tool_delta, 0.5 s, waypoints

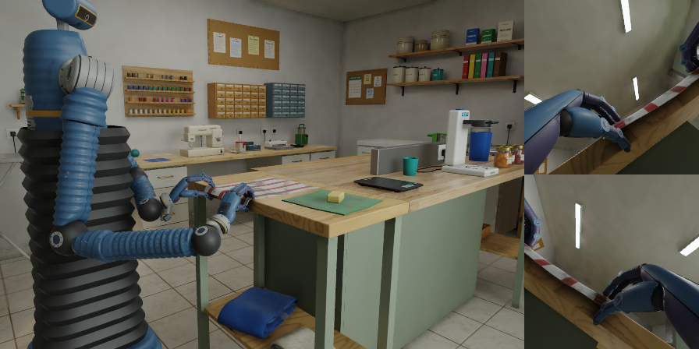R -55 311 1197, 52 18 84, 10 -98 15, 35, tips 15 19 145, 23 67 142, 6 69 142, -10 66 138. L -201 313 1379, 93 18 31, -17 98 -6, 36, tips 15 -16 144, 23 -67 142, 6 -69 142, -10 -67 137. Camera 1210, 0 17 98, 100 0 0

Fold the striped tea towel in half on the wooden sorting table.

R500507498501500500486t500506499i500492500m500490500r500492500 L500494498498500500483t500491500i500509500m500510500r500509500
